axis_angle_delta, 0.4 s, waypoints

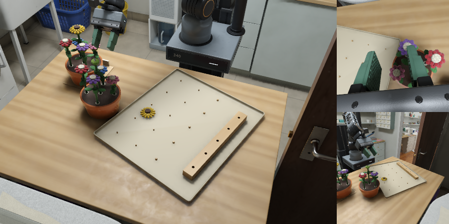R 612 -158 293, 78 5 -63, 6 -100 0, 41. Base. Camera 1383 331 898, -66 -23 -71, -34 94 2

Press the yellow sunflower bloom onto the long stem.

position: -1.1 7.0 -5.6; rotation: -0.03 0.02 1.00 7.1; gripper: 6.8
base: 0.0 0.0 0.0
